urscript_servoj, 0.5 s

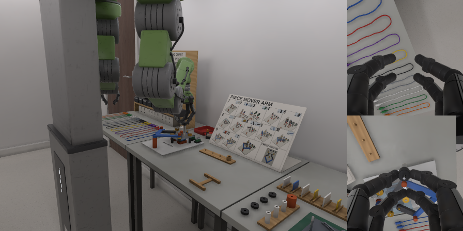R joints -40 -15 64 65 116 152 -10, 391 58 167, 0 0 -100, -97 24 0, 14, tips 19 -16 146, 18 14 146, -18 7 146, -18 -4 146. L joints 66 -20 72 66 107 163 16, 236 550 195, 0 0 -100, -91 42 0, 30, tips 18 23 147, 18 -23 147, -18 -23 146, -18 23 147. Torso joints 764. Base. Camera -314 -778 480, 59 76 -25, 79 -61 2
servoj([-0.6901, -0.2581, 1.1248, 1.1300, 2.0271, 2.6551, -0.1817]) # right
rq_move(227) # right
set_thumb([0.019, -0.016, 0.146]) # right
set_index([0.018, 0.014, 0.146]) # right
set_middle([-0.018, 0.007, 0.146]) # right
set_ring([-0.018, -0.004, 0.146]) # right
servoj([1.1547, -0.3494, 1.2542, 1.1518, 1.8664, 2.8372, 0.2751]) # left
rq_move(195) # left
set_thumb([0.018, 0.023, 0.147]) # left
set_index([0.018, -0.023, 0.147]) # left
set_middle([-0.018, -0.023, 0.146]) # left
set_ring([-0.018, 0.023, 0.147]) # left
set_torso([0.764])
set_base([0.000, 0.000, 0.0000])

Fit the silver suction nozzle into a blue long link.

servoj([-0.9934, -0.1457, 1.1736, 0.9446, 2.0889, 2.5909, -0.5743]) # right
rq_move(255) # right
set_thumb([0.019, 0.000, 0.139]) # right
set_index([0.018, -0.008, 0.135]) # right
set_middle([-0.018, -0.015, 0.134]) # right
set_ring([-0.018, 0.018, 0.133]) # right
set_thumb([0.018, 0.023, 0.146]) # left
set_base([0.000, 0.000, -0.0001])
